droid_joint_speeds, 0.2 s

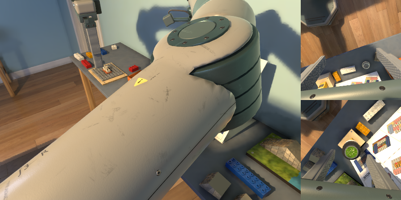R joints 105 -15 -94 47 -74 94 -73, 650 189 219, 0 0 -100, 71 71 0, 80. L joints -4 125 18 125 126 -80 39, 398 397 298, 0 0 -100, 0 100 0, 128. Torso joints 633. Camera 342 -256 559, 27 77 -58, 92 -38 -6

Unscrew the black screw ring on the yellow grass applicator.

[-0.03, 0.01, -0.02, 0.03, -0.01, -0.02, 0.05, 0.35, 0.00, 0.00, 0.00, 0.00, 0.00, 0.00, 0.00, 0.00, 0.000]
